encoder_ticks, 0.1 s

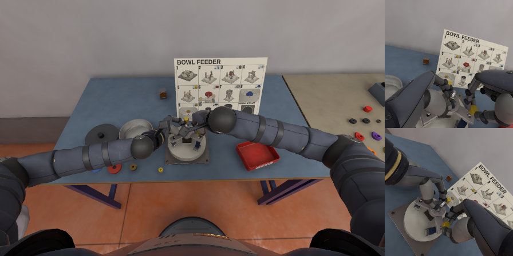R joints 53 31 -75 116 28 -78 58, 475 -27 146, 0 0 -100, 93 36 0, 8, tips 15 34 124, 25 57 126, 6 58 125, -10 43 56, -22 42 51. L joints 44 44 -82 115 -6 -45 134, 504 30 134, 23 -74 -63, -96 -28 -2, 9, tips 16 -31 124, 24 -54 125, 8 -56 124, -10 -42 56, -22 -42 51. Torso joints 799. Base. Head 0 55. Camera 119 0 680, 58 0 -82, 0 -100 0
2647,2398,1197,3365,2368,1161,2712,8,15,34,124,25,57,126,6,58,125,-10,43,56,-22,42,51,2549,2544,1113,3351,1976,1536,3572,9,16,-31,124,24,-54,125,8,-56,124,-10,-42,56,-22,-42,51,799,0,0,2048,2047,2673

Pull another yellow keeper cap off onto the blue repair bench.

2648,2400,1198,3360,2372,1165,2709,0,18,54,116,21,43,120,6,48,120,-10,44,56,-21,42,51,2544,2537,1107,3333,1980,1540,3571,0,18,-54,115,21,-43,121,6,-45,120,-11,-42,57,-21,-41,52,799,0,0,2048,2047,2673
